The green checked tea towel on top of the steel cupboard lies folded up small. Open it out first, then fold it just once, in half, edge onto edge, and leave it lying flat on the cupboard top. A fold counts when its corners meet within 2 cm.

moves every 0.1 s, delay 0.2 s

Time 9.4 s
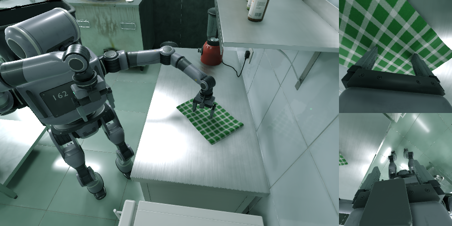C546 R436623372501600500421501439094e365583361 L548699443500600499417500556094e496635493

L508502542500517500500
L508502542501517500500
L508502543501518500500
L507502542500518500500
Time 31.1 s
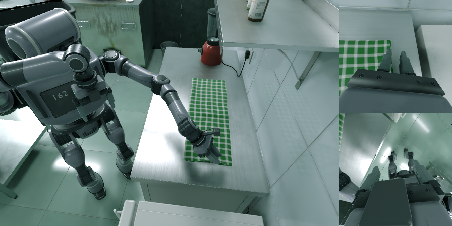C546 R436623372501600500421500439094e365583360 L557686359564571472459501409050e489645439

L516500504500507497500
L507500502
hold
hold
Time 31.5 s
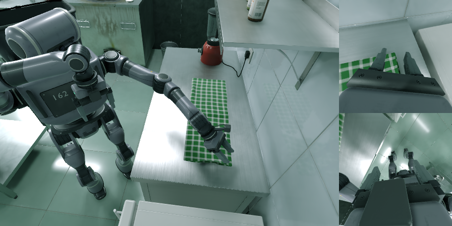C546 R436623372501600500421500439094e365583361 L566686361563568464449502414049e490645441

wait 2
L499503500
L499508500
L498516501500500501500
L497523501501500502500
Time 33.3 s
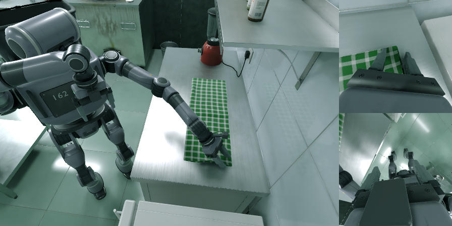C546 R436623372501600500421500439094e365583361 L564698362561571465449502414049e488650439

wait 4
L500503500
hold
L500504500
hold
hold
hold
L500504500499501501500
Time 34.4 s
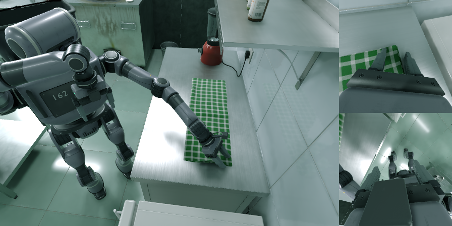C546 R436623372501600500421500439094e365583361 L564698362562570465449502414050e488650439

L500503500498501502500
L500503500497501503500
L500504500
hold
hold
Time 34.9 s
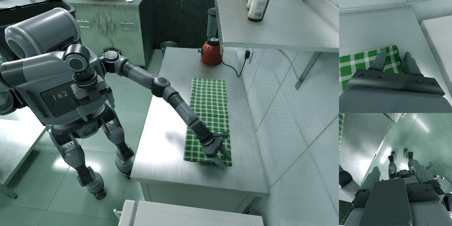C546 R436623372501600500421500439094e365583361 L564698362560570463448499415050e489650440

L500505500500500501460
L500504500500500501460
L500504500500500501460
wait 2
L500504500500500501490
L500504500500500501495
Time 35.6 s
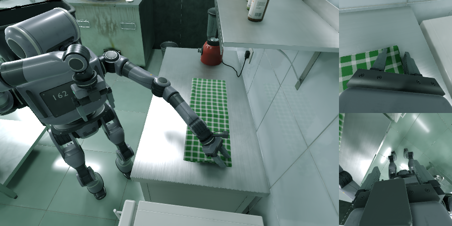C546 R436623372501600500421500439094e365583361 L564698362560570462448499415015e489650440

L500504500500500501495
L500504500500500501495
hold
L501504502501500500490
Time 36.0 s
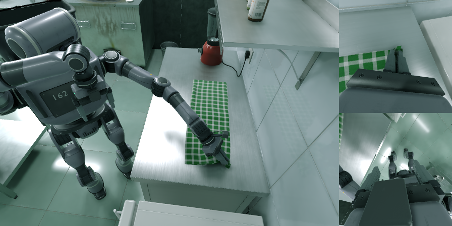C546 R436623372501600500421500439094e365583361 L564698361560570462448498415020e488650440

L500504501501500500495
L500504501500500501500
hold
hold
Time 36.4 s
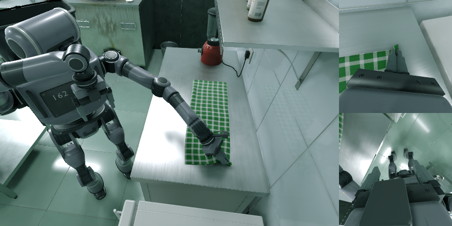C546 R436623372501600500421500439094e365583361 L564698362560570462448499415005e489650440

hold
hold
L498497501
L495493503
L491483504
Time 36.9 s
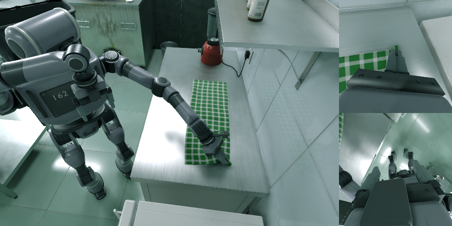C546 R436623372501600500421500439094e365583361 L564698362560571462448498415005e489650441

L488476504
L489477503
L493486503
L496493501
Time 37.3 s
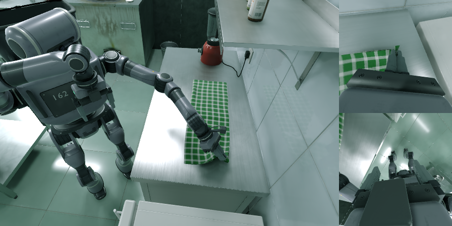C546 R436623372501600500421500439094e365583361 L560689363560571462448498415005e492647448

hold
hold
hold
hold
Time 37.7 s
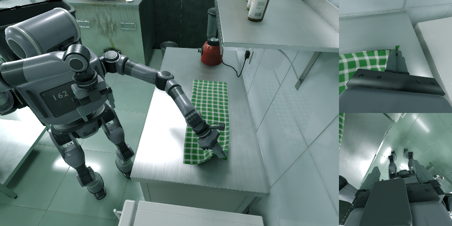C546 R436623372501600500421500439094e365583361 L559687364560571462448498415005e493647449

hold
L502504499
L505508498
L509513496
L511516495500500499500
L509515495
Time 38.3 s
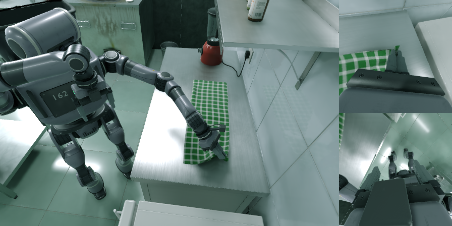C546 R436623372501600500421500439094e365583361 L560690363560571462448498415005e492647447

L506511496500500499540
L503505498499500500540
L501501500500500500540
L501500500500500500540
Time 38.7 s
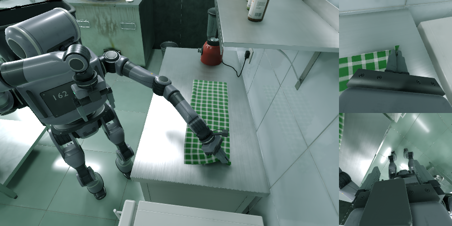C546 R436623372501600500421500439094e365583361 L563695361560570462448499415005e489649441

L500500500500500500525
L500500500
hold
hold
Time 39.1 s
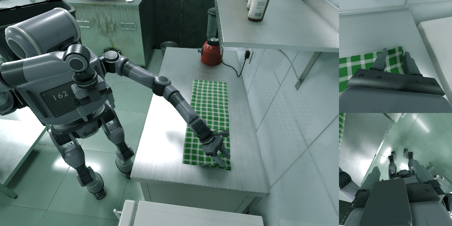C546 R436623372501600500421500439094e365583361 L563695361560570462448499415046e489649441

hold
L499499498499500500511
L498499497
L498499498
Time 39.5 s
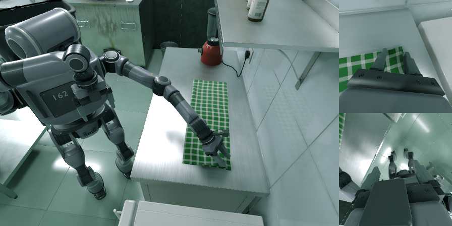C546 R436623372501600500421500439094e365583361 L564695361560570462448498415057e489649441

L499500499500501501500
hold
L500500500500500500500
hold
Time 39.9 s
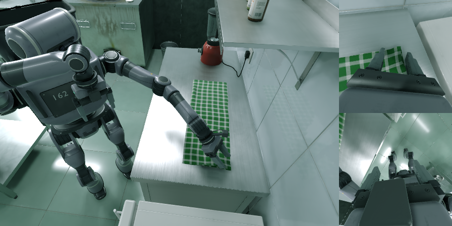C546 R436623372501600500421500439094e365583361 L563695360559571461447497415057e489649441

hold
L500501500500500500493
L500502501501500499500
L500504501502499499500
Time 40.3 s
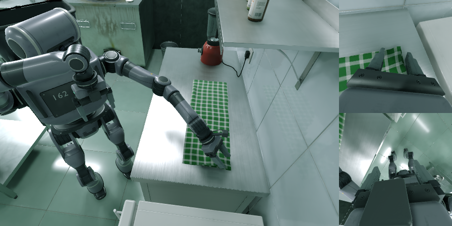C546 R436623372501600500421500439094e365583361 L563695360560570461447498415057e489649441

L500505501503499499500
L499504501503499498500
L500502501
L500503501
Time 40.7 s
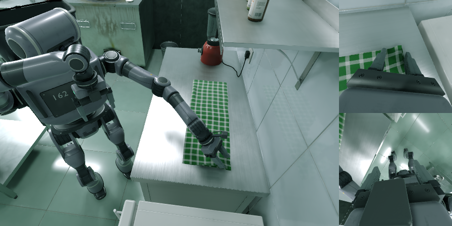C546 R436623372501600500421500439094e365583361 L563697361561570464448502414050e489650440

L500503500
L500503500
L500503500
L500504500
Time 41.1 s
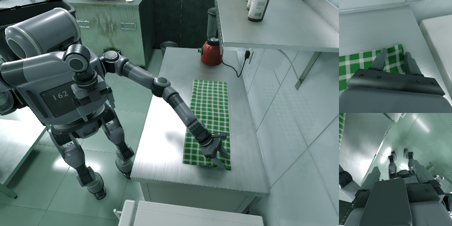C546 R436623372501600500421500439094e365583361 L563697361562570465449502414050e488650440

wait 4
L500504500500500501500
hold
L500504501500500501500
hold
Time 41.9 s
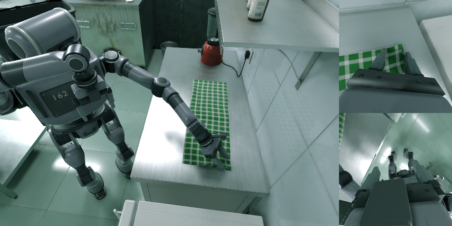C546 R436623372501600500421500439094e365583360 L563698361562570464449501414050e488650440

hold
hold
L500504501500501501500
L500504501499501501500
hold
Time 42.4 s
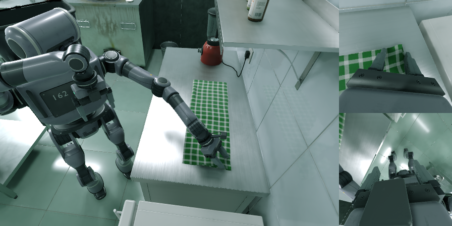C546 R436623372501600500421500439094e365583361 L563698361561570463448500414050e489650440

hold
L500504500501500501500
hold
hold
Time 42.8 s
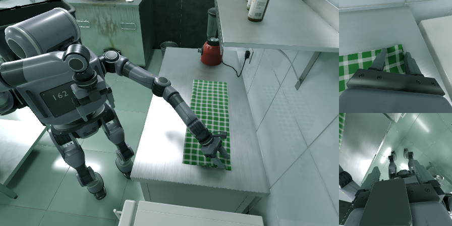C546 R436623372501600500421500439094e365583361 L563698361561570462448499415050e489651441

L500504501500500501508
L501504502
L502504504501500500517
L503504506501500500500
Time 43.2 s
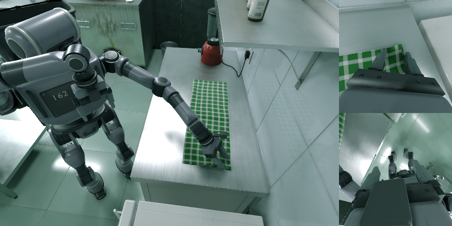C546 R436623372501600500421500439094e365583361 L563698361560570462448498415050e489650441

L503504506501500501522
L503503506
L503504506500500501508
L503504506
